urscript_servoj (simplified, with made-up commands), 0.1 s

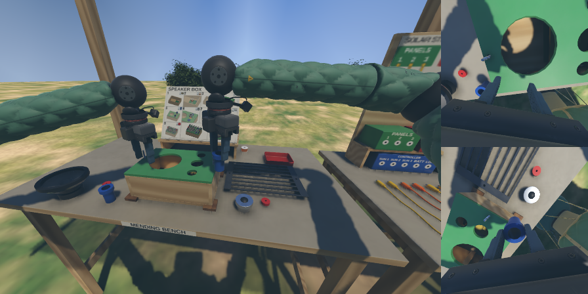R joints 114 28 -85 118 -64 93 -39, 546 39 193, 0 0 -100, -76 -65 0, 42. L joints 109 64 -85 126 110 -103 38, 575 296 153, 0 0 -100, -45 -89 0, 56. Torso joints 455. Camera 152 9 398, 90 6 -42, 7 -100 0
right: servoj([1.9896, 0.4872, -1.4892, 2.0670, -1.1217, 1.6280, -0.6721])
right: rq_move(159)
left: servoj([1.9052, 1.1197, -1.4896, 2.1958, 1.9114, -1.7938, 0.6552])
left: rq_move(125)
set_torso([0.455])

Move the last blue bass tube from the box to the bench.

right: servoj([1.9741, 0.5801, -1.4973, 2.1407, -1.1332, 1.6330, -0.6938])
right: rq_move(199)
left: servoj([1.9195, 1.0132, -1.5022, 2.1584, 1.9179, -1.7680, 0.8690])
